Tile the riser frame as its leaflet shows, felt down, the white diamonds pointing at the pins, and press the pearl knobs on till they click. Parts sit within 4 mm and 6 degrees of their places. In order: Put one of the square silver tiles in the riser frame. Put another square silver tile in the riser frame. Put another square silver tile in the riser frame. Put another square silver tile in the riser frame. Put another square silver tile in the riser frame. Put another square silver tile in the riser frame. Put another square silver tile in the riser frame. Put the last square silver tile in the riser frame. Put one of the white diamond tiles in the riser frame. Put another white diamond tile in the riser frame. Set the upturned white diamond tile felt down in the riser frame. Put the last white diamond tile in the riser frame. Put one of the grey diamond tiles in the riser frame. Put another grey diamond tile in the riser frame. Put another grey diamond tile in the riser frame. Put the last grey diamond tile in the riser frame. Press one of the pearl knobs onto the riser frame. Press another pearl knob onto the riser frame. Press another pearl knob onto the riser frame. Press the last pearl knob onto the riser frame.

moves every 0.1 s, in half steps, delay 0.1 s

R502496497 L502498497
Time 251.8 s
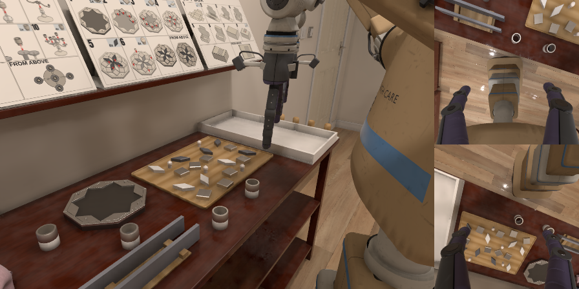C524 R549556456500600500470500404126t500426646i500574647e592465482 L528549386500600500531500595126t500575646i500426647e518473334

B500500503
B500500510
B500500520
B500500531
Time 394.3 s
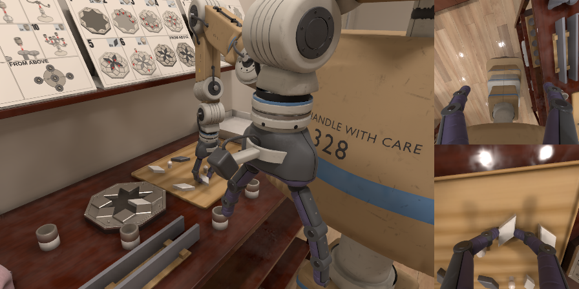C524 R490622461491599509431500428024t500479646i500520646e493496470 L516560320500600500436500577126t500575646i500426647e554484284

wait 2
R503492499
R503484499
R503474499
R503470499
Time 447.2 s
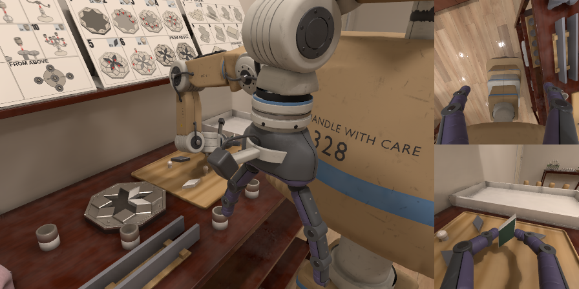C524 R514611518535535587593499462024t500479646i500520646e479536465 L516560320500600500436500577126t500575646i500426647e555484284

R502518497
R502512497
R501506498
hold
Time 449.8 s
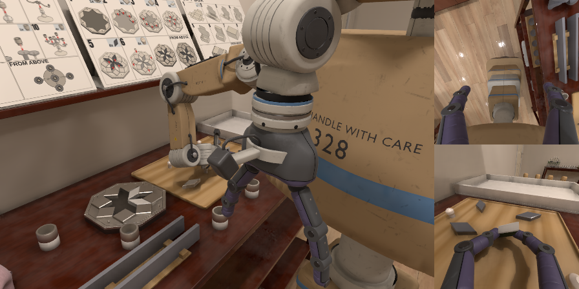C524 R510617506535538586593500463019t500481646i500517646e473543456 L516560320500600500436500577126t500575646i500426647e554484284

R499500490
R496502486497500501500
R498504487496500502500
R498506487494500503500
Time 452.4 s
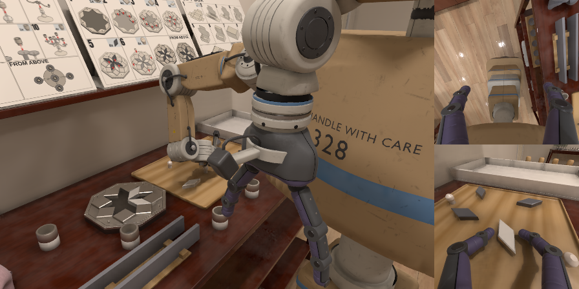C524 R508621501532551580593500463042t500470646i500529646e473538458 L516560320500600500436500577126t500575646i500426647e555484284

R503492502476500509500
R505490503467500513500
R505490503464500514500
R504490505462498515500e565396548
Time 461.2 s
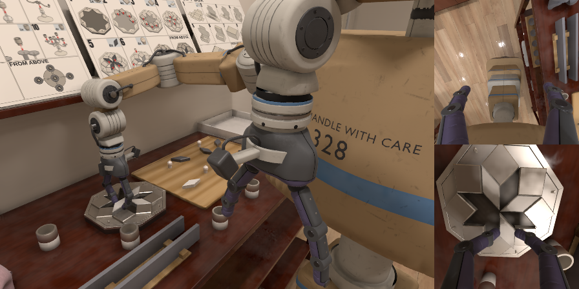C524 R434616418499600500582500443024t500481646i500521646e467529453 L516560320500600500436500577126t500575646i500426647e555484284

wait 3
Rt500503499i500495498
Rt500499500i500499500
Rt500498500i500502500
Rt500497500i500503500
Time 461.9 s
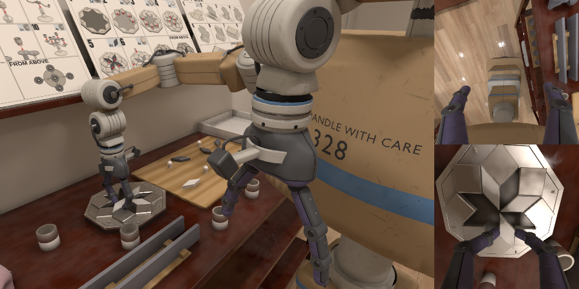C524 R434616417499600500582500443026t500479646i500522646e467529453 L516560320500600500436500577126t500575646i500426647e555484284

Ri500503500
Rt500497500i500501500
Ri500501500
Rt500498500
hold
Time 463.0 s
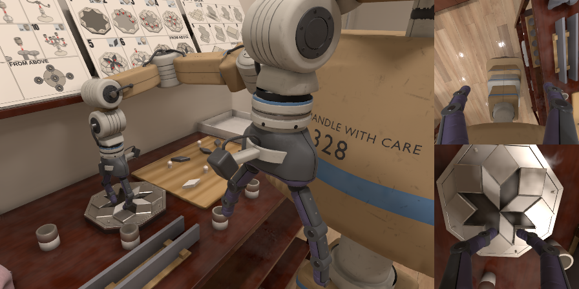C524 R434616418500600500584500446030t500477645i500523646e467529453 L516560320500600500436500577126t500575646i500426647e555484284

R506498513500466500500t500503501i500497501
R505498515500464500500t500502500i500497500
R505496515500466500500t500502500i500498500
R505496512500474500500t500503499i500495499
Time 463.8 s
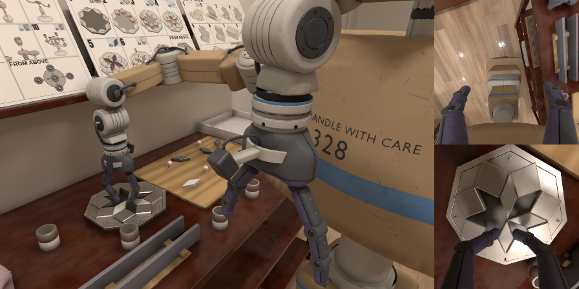C524 R434616422500600500598500478021t500481646i500519647e469527456 L516560320500600500436500577126t500575646i500426647e555484284

R503508499
R504508500
R504506500
R504500498
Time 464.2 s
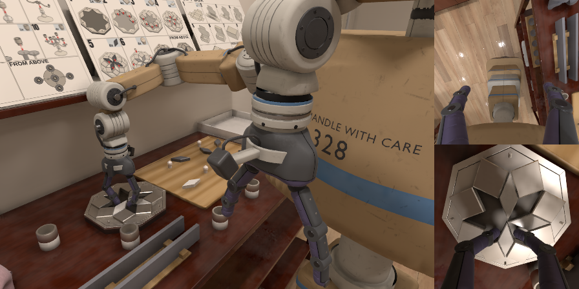C524 R434619422500600500598500478023t500480646i500520647e468528455 L516560320500600500436500577126t500575646i500426647e555484284

R500496496
R499496493
R500496491
R501496489
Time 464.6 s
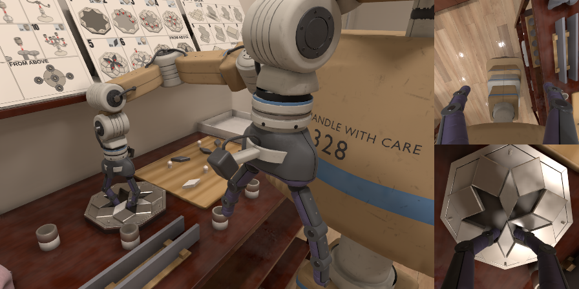C524 R434619422500600500597500478023t500480646i500520647e468529454 L516560320500600500436500577126t500575646i500426647e555484284

R502496492
hold
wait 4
R503496502t500498500i500502500
R504496505
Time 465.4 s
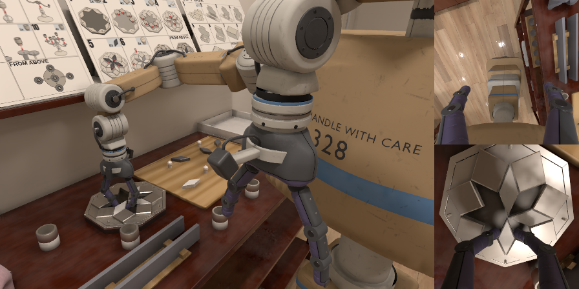C524 R434619420500600499598500478023t500480646i500520647e468529454 L516560320500600500436500577126t500575646i500426647e555484284

R504496505
R504494505
R503488502
R503480499
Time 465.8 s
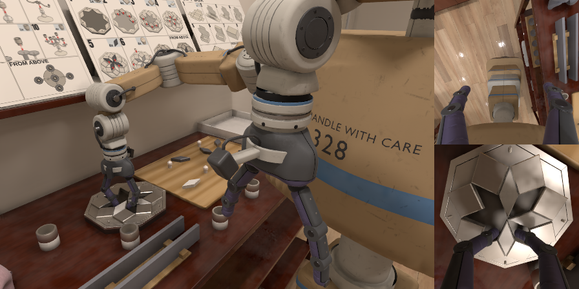C524 R434619421500600500597500478027t500478647i500522647e468529455 L516560320500600500436500577126t500575646i500426647e555484284

R501472498
R503468502
R511474509497502501500
R522482517495504502500t500498500i500502500
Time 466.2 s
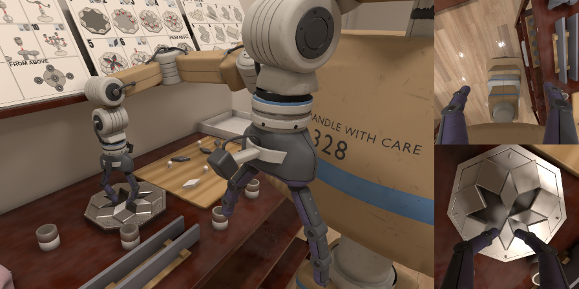C524 R434614422500600499597500478027t500478647i500522647e469526457 L516560320500600500436500577126t500575646i500426647e555484284

R539486529494506503500
R552482541491508504500t500496500i500504500
R565482551491508504500
R575484554489508503500t500496500i500504500e578442553
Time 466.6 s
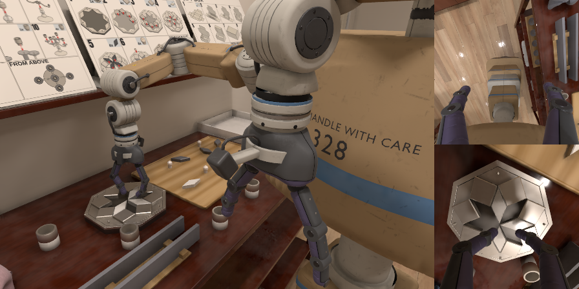C524 R441612427498600495596501474031t500476647i500524647e476520464 L516560320500600500436500577126t500575646i500426647e555484284

R580488557489510503500
R581492560489510503500
R582496563489508503500e590454533
R580502562489508503500
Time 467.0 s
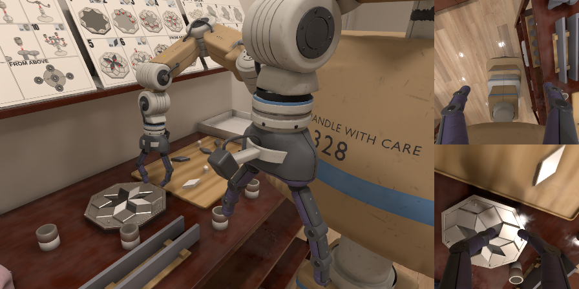C524 R459610440494599488594502467039t500472647i500527647e499505475 L516560320500600500436500577126t500575646i500426647e555484284

R575508559489508503500
R571512557489508503500
R563518552489510503500e569498512
R551524543489510503500
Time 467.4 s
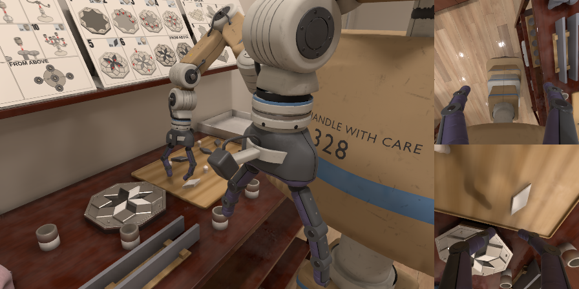C524 R472612450491598482592501462039t500472647i500528647e511501478 L516560320500600500436500577126t500575646i500426647e554484284

R540524532492506502500
R527520522495504502500
R515518511
R507518504
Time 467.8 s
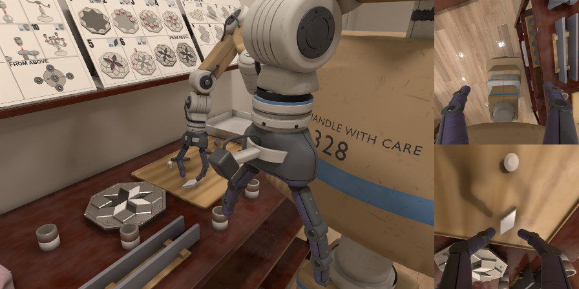C524 R480618458488596476590500457039t500472647i500528647e520503480 L516560320500600500436500577126t500575646i500426647e555484284

R502516501
R501514498
R503508499
R504504500
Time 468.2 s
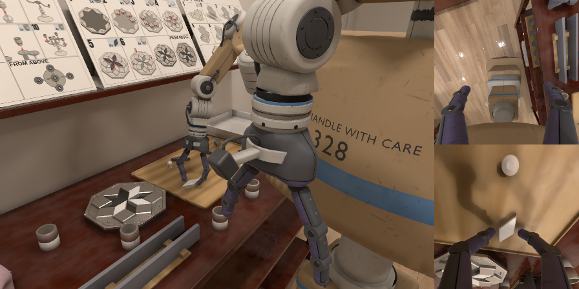C524 R480621458488596476590500457039t500472647i500528647e519505480 L516560320500600500436500577126t500575646i500426647e555484284

R503500499
hold
hold
hold
hold
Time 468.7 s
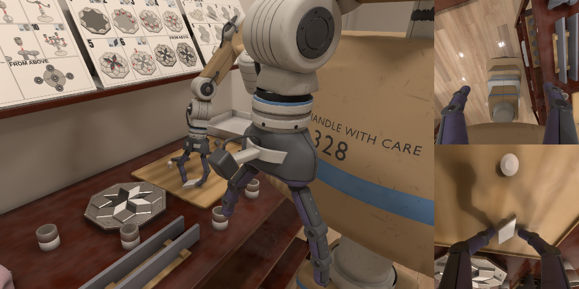C524 R481622458488596476590500457039t500472647i500528647e518506480 L516560320500600500436500577126t500575646i500426647e555484284

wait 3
Rt500506500i500495500
hold
Rt500506500i500495500
R503498499t500506500i500495500
Rt500506500i500495500
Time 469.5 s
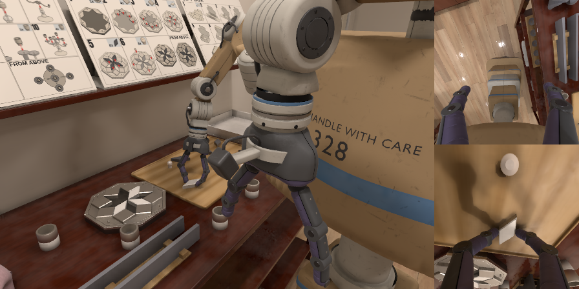C524 R481622458488596476590500457028t500478647i500523647e518506480 L516560320500600500436500577126t500575646i500426647e555484284

Rt500502499i500499499
Rt500504498i500494498
Rt500508497i500489496
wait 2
R503490499
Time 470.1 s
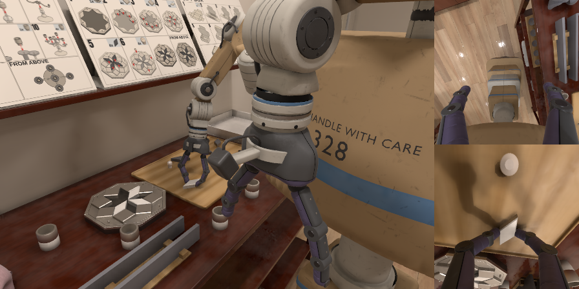C524 R481622458488596476590500457024t500481646i500522646e518506480 L516560320500600500436500577126t500575646i500426647e555484284

R503484499
R503474499
R503468499500502500500
R494470494500510500500
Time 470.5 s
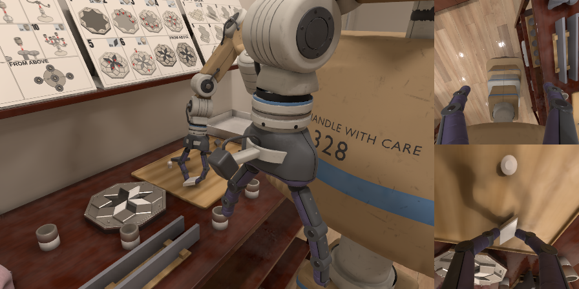C524 R481619458488596476590500457024t500481646i500522646e519504480 L516560320500600500436500577126t500575646i500426647e555484284

R483472490500518500500
R466472483500528500500
R450470474500534500500
R437474464500536500500e468512500
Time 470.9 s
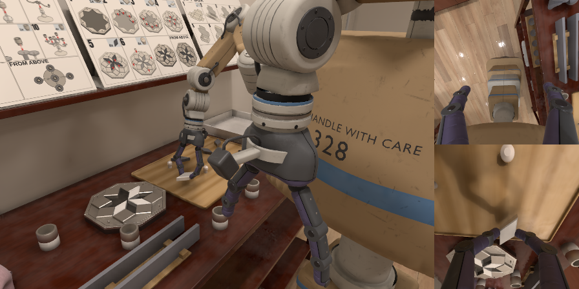C524 R475613455485596478582500443024t500481646i500522646e520501479 L516560320500600500436500577126t500575646i500426647e555484284

R426478456500538500500
R418484451499538502500
R414488449499538502500
R415492452500538500500
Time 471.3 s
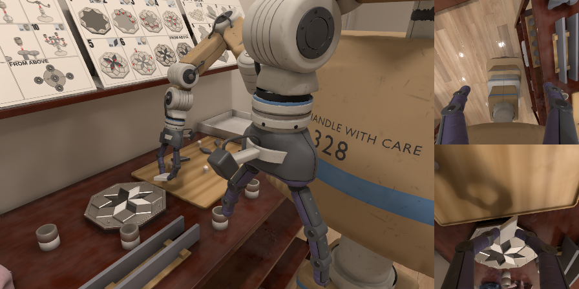C524 R459610446480596483564500423024t500481646i500522646e510504479 L516560320500600500436500577126t500575646i500426647e555484284

R418494454500538500500
R418496454500536500500
R419496452502536501500
R422496456501538503500
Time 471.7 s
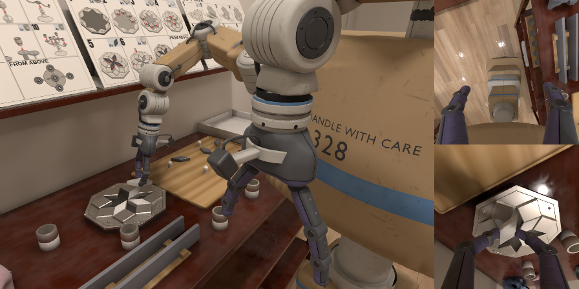C524 R441609436477597489542499409024t500481646i500522646e494510474 L516560320500600500436500577126t500575646i500426647e555484284

R435500465501536503500
R453504473499528502500
R470508480500518500500
R485510489502510501500
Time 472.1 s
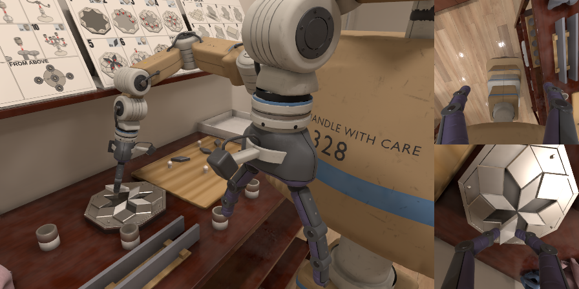C524 R428611429475597494520499402024t500481646i500522646e481518468 L516560320500600500436500577126t500575646i500426647e555484284

R498514496
R503514499
R504512500
hold
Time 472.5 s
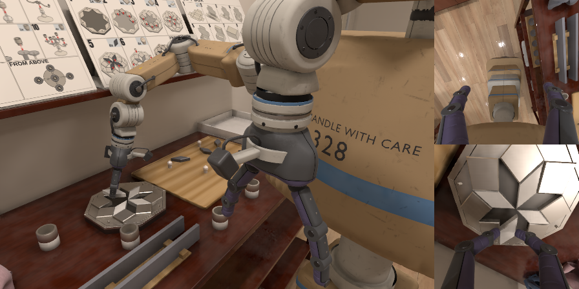C524 R426614428474597496517500402024t500481646i500522646e478520465 L516560320500600500436500577126t500575646i500426647e555484284

hold
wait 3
R502498501
R502500504500498500500
R502502504
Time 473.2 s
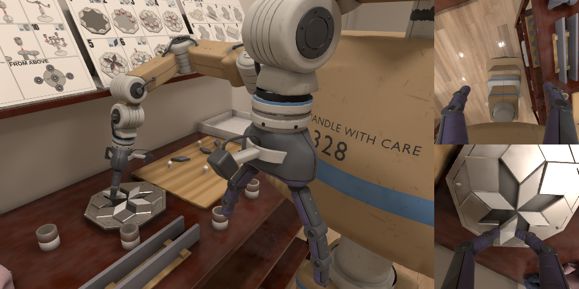C524 R426615428474597496518500402024t500481646i500522646e478520465 L516560320500600500436500577126t500575646i500426647e555484284

R502502501
R501502498
R503500499
R503498499
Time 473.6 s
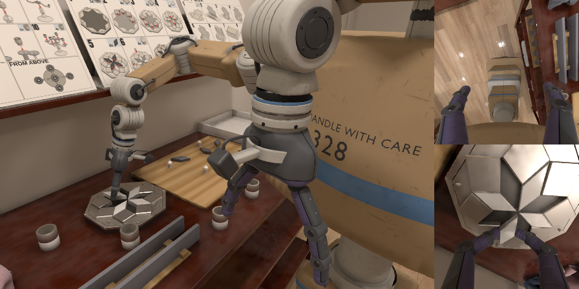C524 R426616429474597495518500402024t500481646i500522646e478520465 L516560320500600500436500577126t500575646i500426647e555484284

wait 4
Rt500503499i500494499
Rt500501500i500499500
Rt500498500i500502500
Rt500496500i500504500
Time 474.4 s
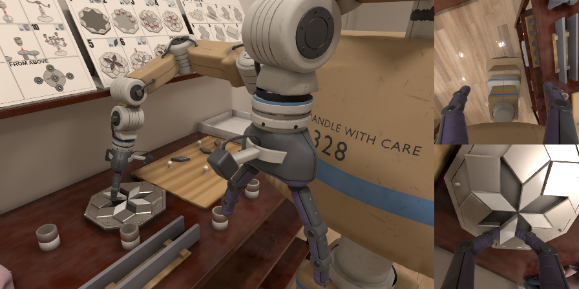C524 R426616428474597495518500402025t500480646i500522647e477521465 L516560320500600500436500577126t500575646i500426647e555484284

hold
Rt500496500i500502500
Ri500499500
Ri500499500
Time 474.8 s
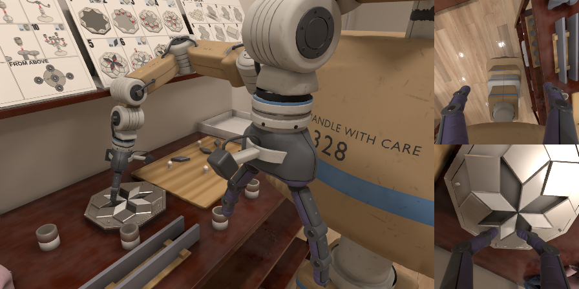C524 R426616428474597495518500402034t500475646i500526647e477521465 L516560320500600500436500577126t500575646i500426647e555484284

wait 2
R503490499
R504484500
R504478500
R503476502
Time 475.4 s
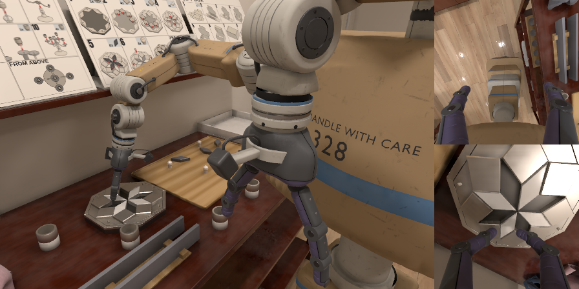C524 R426614428474596495518500402034t500475646i500525647e478520465 L516560320500600500436500577126t500575646i500426647e555484284

R507478511500504500500
R517480523499508502500t500499500
R526482543501510503500
R535484556501512503500i500501500e543480529
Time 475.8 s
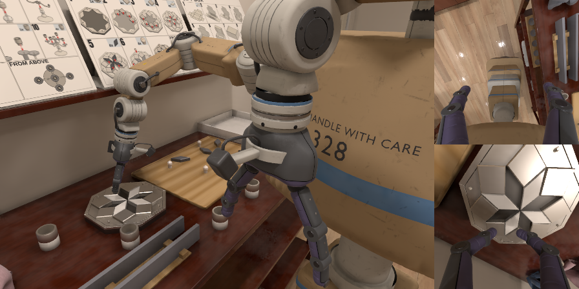C524 R429611433473596497514500401034t500474646i500525647e483516469 L516560320500600500436500577126t500575646i500426647e555484284

R542486572501514503500
R546488581501516503500t500499500i500502500
R551490589501514503500
R552490591501514503500t500498500
